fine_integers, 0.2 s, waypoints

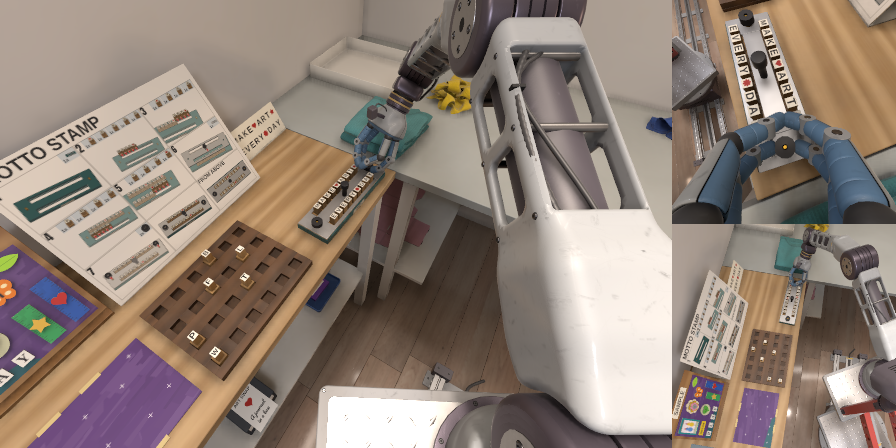R 899 143 31, -38 43 -82, 74 67 1, 0, tips 18 -4 145, 18 6 145, -18 18 146, -18 -16 145. Base. Head 2 52. Camera 278 193 578, 61 2 -79, 4 -100 0
89882,14289,3073,-10383,-23433,-3357,0,1841,-359,14506,1842,593,14534,-1842,1772,14597,-1842,-1586,14488,0,0,0,405,9095

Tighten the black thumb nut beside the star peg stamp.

90093,14516,3060,-13031,-22335,-4136,0,1841,1720,13169,1842,-2471,12472,-1842,-1549,12807,-1842,1579,12796,2,8,3,424,9095
